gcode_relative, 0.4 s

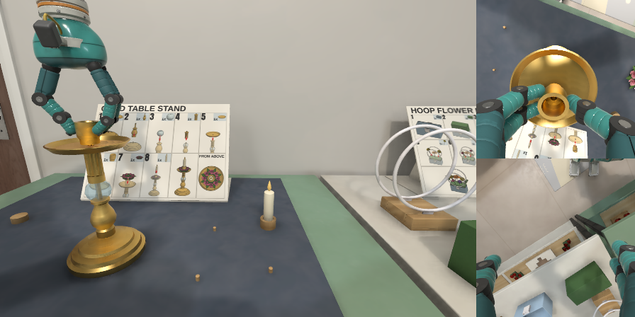R 424 -302 313, 0 0 -100, 0 100 0, 126, tips 0 -75 146, 12 74 147, -12 74 147. L 370 447 250, 0 0 -100, -72 70 0, 24, tips 0 20 144, 12 -20 146, -12 -22 146. Base. Camera 188 49 294, 82 50 -26, 52 -85 0

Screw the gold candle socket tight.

T2 G91 G1 X1.5 Y0.8 Z-0.1 A0.4 B-0.2 C-50.2 S9.4
